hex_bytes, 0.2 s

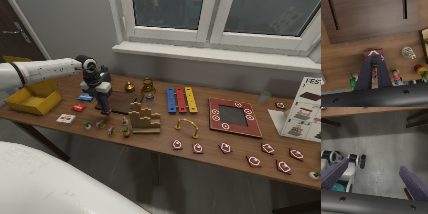R 389 253 -11, 0 100 0, 90 0 -44, 128. L -296 511 485, 0 100 0, 97 0 -23, 11. Base. Head 26 46. Camera 595, 0 72 70, 100 0 0

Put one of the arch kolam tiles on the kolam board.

8008008008008008000007FE7FD7A1800800800F0B800800800800800
